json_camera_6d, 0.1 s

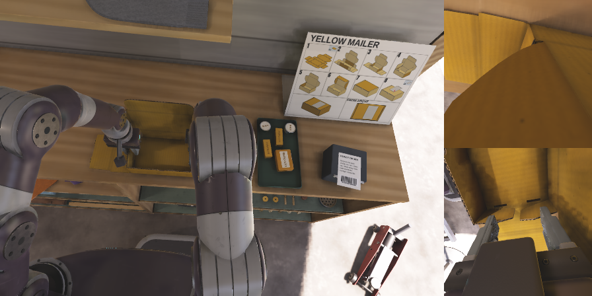R -77 6 821, -19 37 91, 3 -92 38, 68. L -298 6 843, -8 37 92, 100 7 6, 20. Base. Camera 844, 8 -37 -93
{"right": {"position": [-0.077, 0.006, 0.821], "rotation": [-0.981, -0.104, -0.163, 0.034, -0.924, 0.382], "gripper": 0.068}, "left": {"position": [-0.298, 0.006, 0.843], "rotation": [0.043, -0.924, 0.379, 0.996, 0.072, 0.061], "gripper": 0.020}, "base": [0.000, 0.000, 0.000]}

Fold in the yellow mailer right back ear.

{"right": {"position": [-0.077, 0.013, 0.828], "rotation": [-0.981, -0.106, -0.160, 0.035, -0.918, 0.396], "gripper": 0.069}, "left": {"position": [-0.297, 0.010, 0.856], "rotation": [0.046, -0.926, 0.374, 0.996, 0.073, 0.058], "gripper": 0.011}, "base": [0.000, 0.000, 0.000]}
